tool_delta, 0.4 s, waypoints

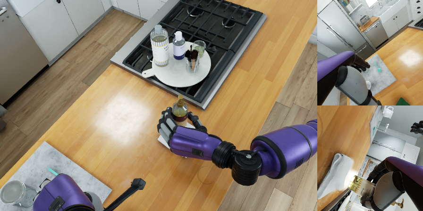R 8 906 482, -17 31 93, -98 -1 -17, 57, tips 27 38 218, 37 122 219, 7 121 219, -22 120 212, -47 120 192. L -269 748 123, 0 100 0, 82 0 -57, 168, tips 26 18 216, 37 -182 218, 7 -183 219, -22 -184 213, -49 -181 180. Camera 1060, -7 85 52, 100 9 0

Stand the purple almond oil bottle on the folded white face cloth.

R539500487501500499485t498521496i500489497m500495499r501498500l500500500 L500500500500500500500
